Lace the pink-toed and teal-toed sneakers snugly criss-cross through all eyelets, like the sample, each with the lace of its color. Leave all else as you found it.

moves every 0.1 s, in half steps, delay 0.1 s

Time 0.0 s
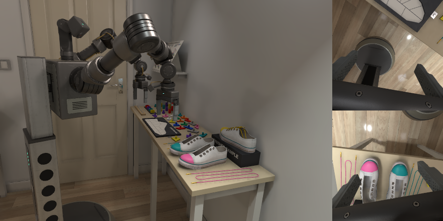C514 R503566489500600500437500578110e479479435 L461567582500600500563500422110e408472610

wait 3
R501500497503500501500
R500500494505500502500
R499502492507502502500e490514478
R501502489510502503500e487514475
R501502489512500504500e486518471
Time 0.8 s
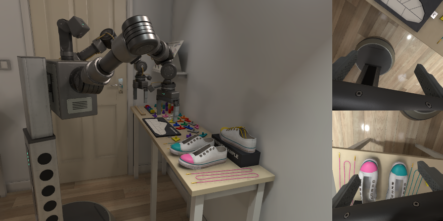C514 R503566488499600504438497578110e478481432 L461567582500600500563500422110e408472610

R499504492513500506500e488528466
R497508492515500506500e488534464
R500510494517498507500e486538460
R499512496522496507500e487544462
R497514503523494507500
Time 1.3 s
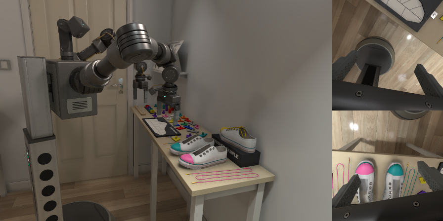C514 R504568486494598516437484576110e475488424 L461567582500600500563500422110e408472610

R496516508524492509500
R496518514526490508500
R497520522528488507500e499568471
R496520531530486507500e506576479
R495518540532482508500e513580487
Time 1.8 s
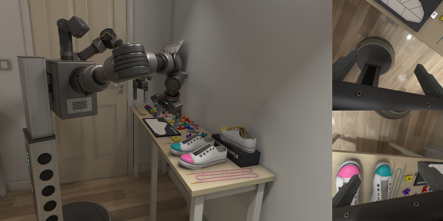C514 R503572489485592537434463565110e473502415 L461567582500600500563500422110e408472610

R494516551534478507500e518578496
R495514559534474505500e526576508
R493510568533472504500e533572516
R494504574534470501500e536568526
R492500581534468499500e539564533
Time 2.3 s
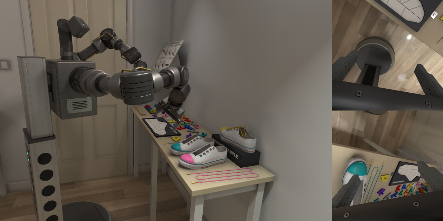C514 R501575502471578556425445538110e478521415 L461567582500600500563500422110e408472610

R491494585533464497500e545552546
R490486590532462493500e548538555
R489480591529462492500e553528562
R487476591528460488500e555514568
R485470587525460487500e552504573
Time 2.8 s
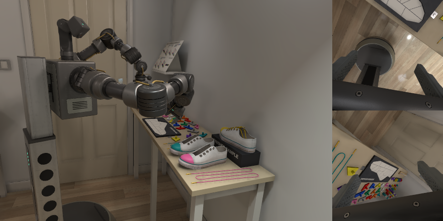C514 R499573523455563563418443498110e490533427 L461567582500600500563500422110e408472610

R486464583523460486500e547488577
R486462577520460485500e550476578
R487460572519462481500e540460573
R487458566516464480500e537454570
R489456561514464478500e530442574
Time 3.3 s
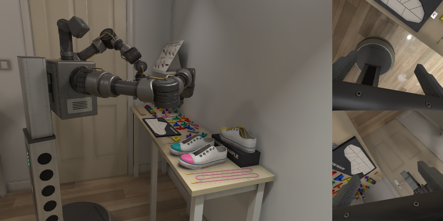C514 R496564542443559557418458461110e502529446 L461567582500600500563500422110e408472610

R490456552511466477500e523438568
R493456547509470476500e515432563
R496456539507472477500e509428556
R498456532505474477500e504426554
R501458527504476475500e497426547
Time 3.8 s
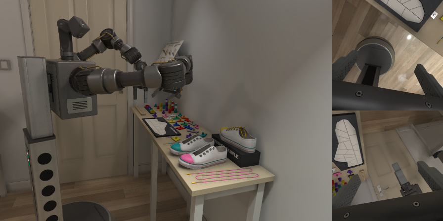C514 R494554554441566546426477437110e507514462 L461567582500600500563500422110e408472610

R501460523502480476500e493430541
R504460518501482478500e488432534
R506462513502484480500e484436529
R508464510502486482500e483442525
R507468508501490483500e484448520
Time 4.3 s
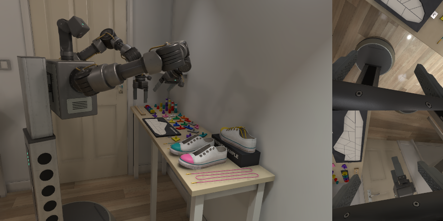C514 R495544558447576538435492425110e505497471 L461567582500600500563500422110e408472610

R506470506499492485500e484454516
R506476504500492487500e486462513
R505480502501494489500e487468511
R504484501499496492500e489476506
R503490501e493484504
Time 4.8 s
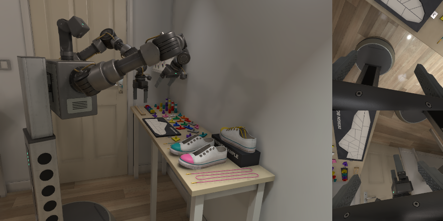C514 R497538560453581535439499421110e501486475 L461567582500600500563500422110e408472610

R500496500499498498500
hold
R500500500
hold
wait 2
L490498497496494501500
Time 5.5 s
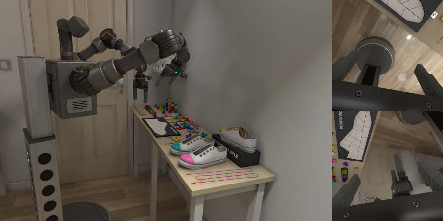C514 R497537560454582534440500420110e500484476 L461567582500600500563500422110e408472610

L475494489491478505500e497512535
L457488485485460511500e494526563
L445480487482448515500e492536581
L446476495484448514500e488538582
L458478500489460512500e488530565
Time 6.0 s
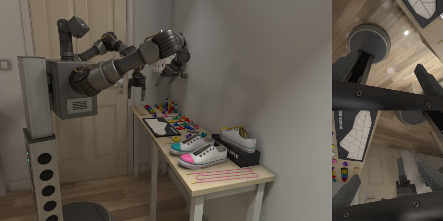C514 R497537560454582534440500420110e500484476 L453564580494599489581498442110e407475620

L475488502494476508500
L491496499
hold
hold
hold
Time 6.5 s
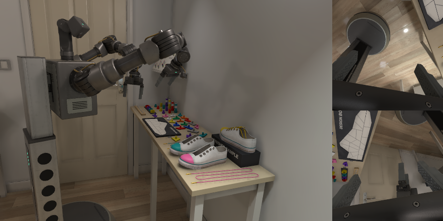C514 R497537560454582534440500420110e500484476 L449562580492598485589500455110e405479629

hold
B500500495
B499500487
B499500477
R501498496 B499500469
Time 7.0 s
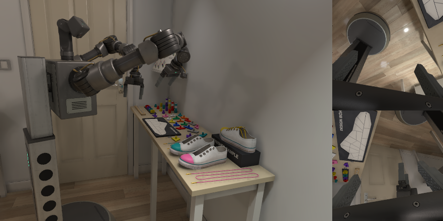C514 R497537557455582535438499421110e499484474 L450562578491598485588500453110e407479628

B499500461
L501500497 B498500453
R499500498 B498500446
B497500439
R499500496 B497500433
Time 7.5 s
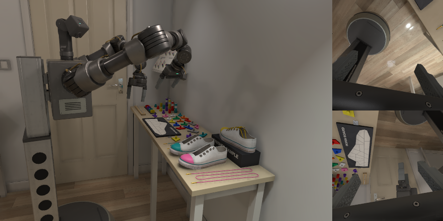C514 R500537533461582542426499433110e489484453 L457562562489598486579500439110e421479619

B497500428
B497500424
B497500420
R497498499499502498500 B497500418
L497498499 B497500415
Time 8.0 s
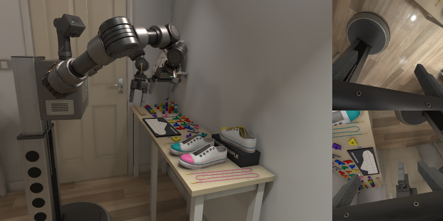C514 R495537494474582551410499456110e464484421 L461562533486598490559500419110e442479599

B496500415
B496500415
B497500417
L501500502 B497500419
B497500421
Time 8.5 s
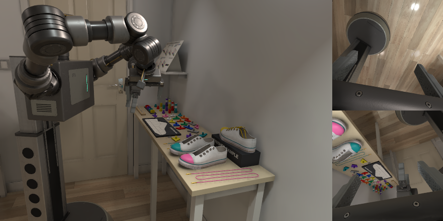C514 R477537453492582557401500486110e424484394 L457562501483598495532501405110e459479570

B497500426
B497500430
R501500502 B497500437
B497500443
L501500504 B498500450
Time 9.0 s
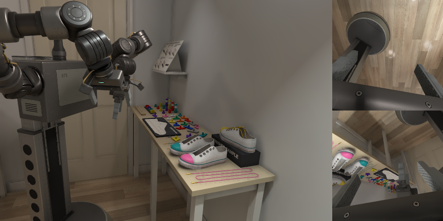C514 R453537425507582557401500512110e386484381 L446562477483598500506501400110e466479542

B498500458
B499500465
L501500502 B499500474
R501500504500498500500 B499500483
R504500505 L503500503 B499500492
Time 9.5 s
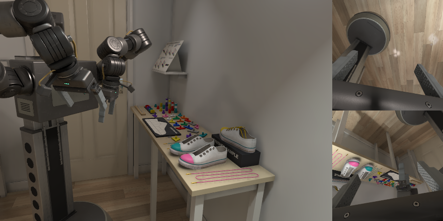C514 R438537414514582555403500525110e363484378 L438562466483599502493501400110e467479526

B505500493
B515500485
B529499470
R503504490 L504502492 B541499457
B552498447
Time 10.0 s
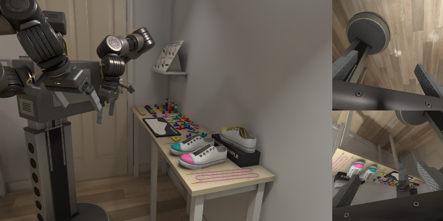C514 R437537406518582554405500531110e360484376 L441562457483599502486500401110e472479516

L502502493 B559497440
B563496434
R497500499 B563496434
B560497438
B555497443
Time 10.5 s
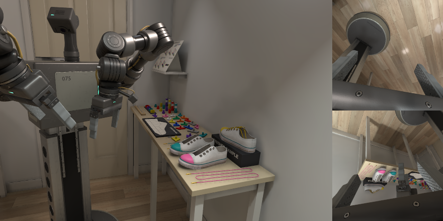C514 R434537370530582549415500552110e351484361 L449562420484598507464500407110e491479473

B547498451
B536498462
B522499477
R501496508
L499496511 B502500505
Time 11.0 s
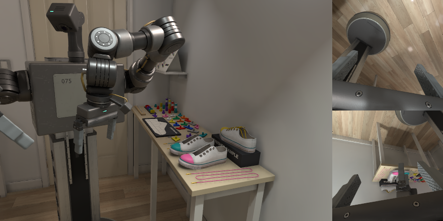C514 R427538349536582545423500563110e343484351 L449563397485598509451501413110e500479440

L501496510498500501500 B503500514
B506500525
R506504494 B508500535
L505504496 B511500544
R504500501 B513500553
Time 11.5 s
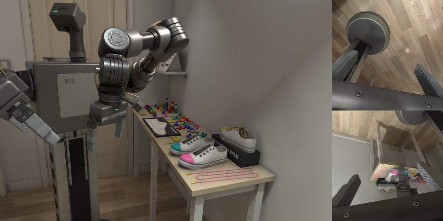C514 R440537351533582547418500557110e354484346 L458562400484598508458500409110e505479445

B515500562
R504498505 B516501568
B517501574
B518501578
R501500502 L501500502 B520501581
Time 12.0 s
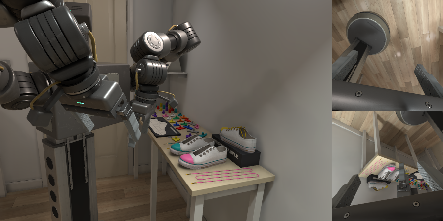C514 R477537359520582553407500536110e393484334 L483562411483598504481500402110e517479464

L501498504 B520501584
B520501586
B520502586
B520501584
B519501580
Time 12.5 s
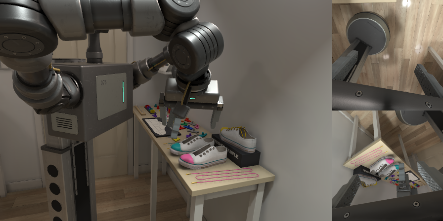C514 R520537381503582557400500506110e446484331 L510562432483598498511500401110e526479493

B518501576
B517501572
B515501563
B514501556
R497498499 L497500499 B511501547
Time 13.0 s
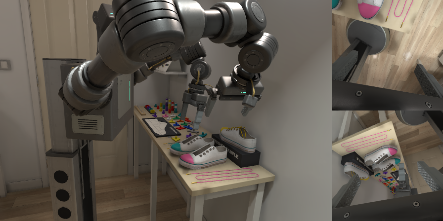C514 R549537409489582556402500480110e492484343 L526562456483598494536500407110e527479519

B509501538
R497498497 L497500497 B507500528
B505500517
R497500497 L499498496 B502500507
hold
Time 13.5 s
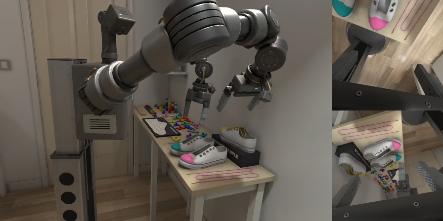C514 R559537423483582554405500470110e513484352 L532562467484598492546500411110e525480532

hold
hold
hold
R503500501
hold
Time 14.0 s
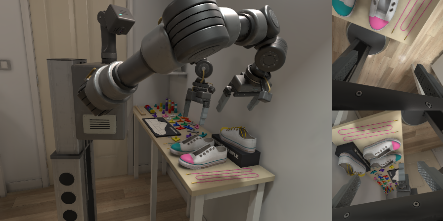C514 R559537422483582554405500470110e513484352 L531562466484598492546500411110e525479532

hold
hold
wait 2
R500504500 L500504500
R500514500e500514500 L500514500e500514500
R500530500e500532500 L500530500e500532500
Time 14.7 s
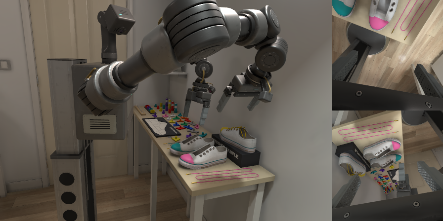C514 R559537422483582554405500470110e513484352 L531562466484598492546500411110e525480532

R500548500e500546500 L500546500e500546500
R500558500e501554497 L500558500e504554501
R500556500e501552497 L500558500e504552501
R500548500e502548499 L500550500e502548499
R498542501e500544500 L500542500e498544501
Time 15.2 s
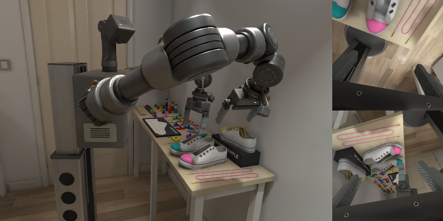C514 R559548422483582554405500470110e513494352 L531573466484598492546500411110e525490531

R499542503e500546500 L498542501e498544501
R499544503e500544500 L498542501e498544501
R500538500e499540503 L500536500e496540501
R500522500e497526503 L500522500e496528501
hold
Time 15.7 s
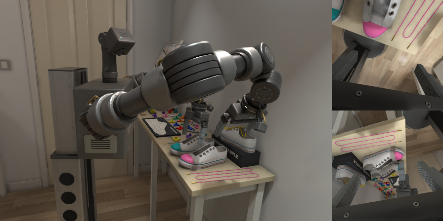C514 R559559422483582554405500470110e513505352 L531584466484598492546500411110e525501531

hold
hold
hold
hold
R500500500500500500460 L502512499501502497460
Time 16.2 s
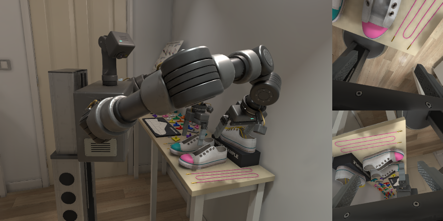C514 R559560422483582554405500470110e513506352 L531585466484598492546500411110e525502532

R500500500500500500460 L504526499501504496460
R500500500500500500460 L508550493504506492460
R500500500500500500460 L513568489505508490460
R500500500500500500460 L515582489506510487460
R500500500500500500460 L515586489506510485460
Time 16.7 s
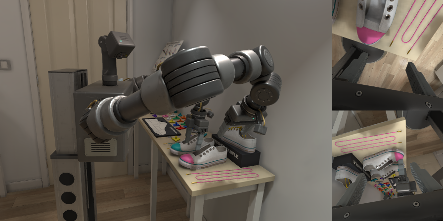C514 R559560422483582554405500470077e513507352 L533593465489599495543500410070e526506528

R500500500500500500460 L516584490506510485460
R498500501500500500463 L513578489504510488470
L510560492503508490500
R500500500 L506540494502506493500
L504518499
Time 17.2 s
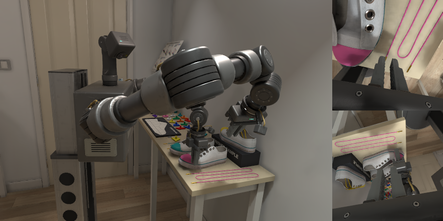C514 R559560422483582555405500470011e513507352 L536612462498600499535500406012e529516519

hold
hold
hold
hold
L497510499
L493520498
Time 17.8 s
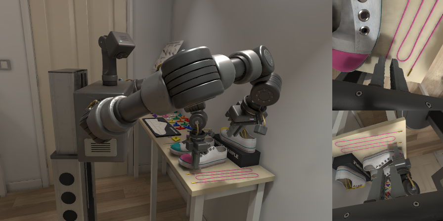C514 R559560422483582555405500470011e513507352 L537615462500600500534500406012e529517518

L489532498502500499500
L489538498
L491532499
L496520499
L498508501
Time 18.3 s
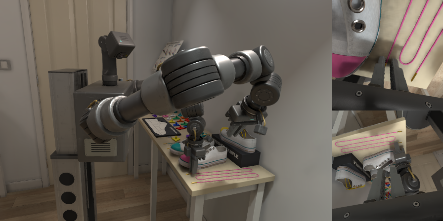C514 R559560422483582555405500470011e513507352 L535621462500600501534501406012e530522515

hold
hold
hold
L500502500
hold
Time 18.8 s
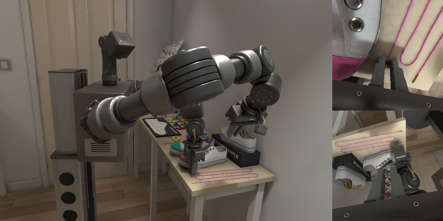C514 R559560422483582555405500470011e513507352 L534623461500600501534501406012e531523515

L501504502
hold
L500502500
L500502500
L500504500
